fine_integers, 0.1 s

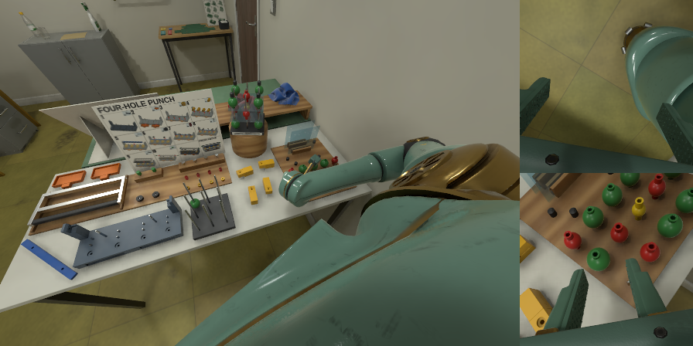R 317 -404 897, 33 -62 -71, -88 -47 0, 40. L 97 335 749, 0 0 -100, 0 -100 0, 110. Base. Head -38 51. Camera 109 -47 1418, 49 -39 -78, -62 -79 0
31684,-40384,89692,22266,-13328,9108,4011,9693,33546,74933,31412,2,-11,11000,0,0,0,-6662,8917

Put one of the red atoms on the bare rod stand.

30184,-43423,88806,20732,-12790,10650,4011,9697,33548,74930,31416,1,-9,11000,-3,-1,0,-6642,8920
